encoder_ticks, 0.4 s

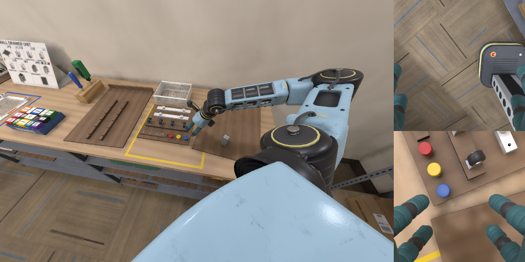R joints 58 91 -79 131 -117 53 -57, 416 -310 898, 41 11 -91, 27 -96 0, 59, tips 19 -38 131, 19 37 131, -19 37 131, -19 -38 131. L joints 2 105 18 105 -70 105 -70, 377 426 1142, 0 0 -100, 0 -100 0, 112, tips 19 66 131, 19 -66 131, -19 -66 131, -19 66 131. Torso joints 706. Base. Head -41 53. Camera 106 -49 1398, 45 -40 -80, -66 -75 0
2713,3083,1149,3542,713,2647,1401,59,19,-38,131,19,37,131,-19,37,131,-19,-38,131,2075,3239,2255,3242,1254,3247,1248,112,19,66,131,19,-66,131,-19,-66,131,-19,66,131,706,0,0,2048,1576,2648

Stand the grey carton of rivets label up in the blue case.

2713,3081,1149,3542,713,2649,1402,59,19,-38,131,19,37,131,-19,38,131,-19,-37,131,2074,3240,2255,3240,1254,3246,1246,112,19,66,131,19,-66,131,-19,-66,131,-19,66,131,706,-68,-54,2048,1578,2648
